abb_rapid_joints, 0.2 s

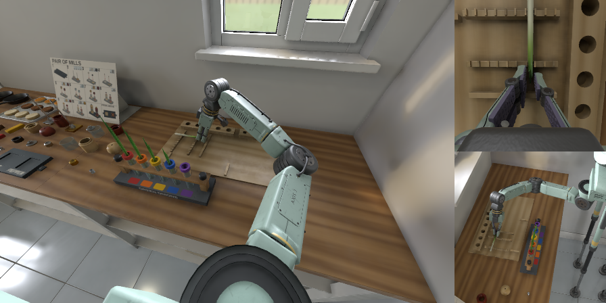R joints 21 82 -69 88 89 -92 -25, 753 275 34, 0 34 -94, 100 0 0, 13. Torso joints 618. Base. Camera 235 20 500, 68 18 -71, 25 -97 0
MoveAbsJ [21.0,81.7,-69.2,87.9,89.2,-92.3,-24.7], vmax, fine, tool0;
g_MoveTo 12.9;
Set_torso [618.2];
Set_base [0.0,0.0,0.0];

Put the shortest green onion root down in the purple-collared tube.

g_MoveTo 9.0;
